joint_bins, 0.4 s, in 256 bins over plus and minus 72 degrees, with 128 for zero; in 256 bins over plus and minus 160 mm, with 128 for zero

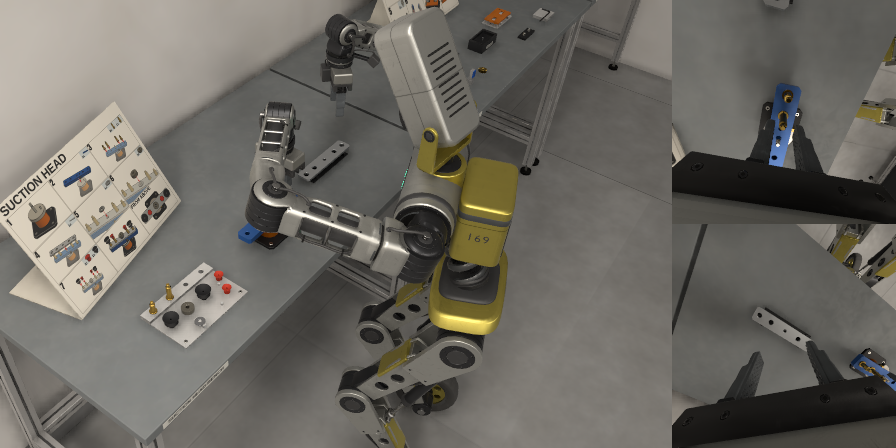R joints 98 69 -66 118 -72 116 -152, 340 -299 1051, 0 0 -100, -43 90 0, 60. L joints 104 9 -93 89 104 -89 149, 408 -34 968, 0 0 -100, -93 36 0, 26. Torso joints 351. Base. Camera 3 1228 2118, 15 -71 -69, -97 -25 5

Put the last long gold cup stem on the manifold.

128 128 128 128 128 128 128 139 130 147 130 129 129 122 112 69 129 128 128 128
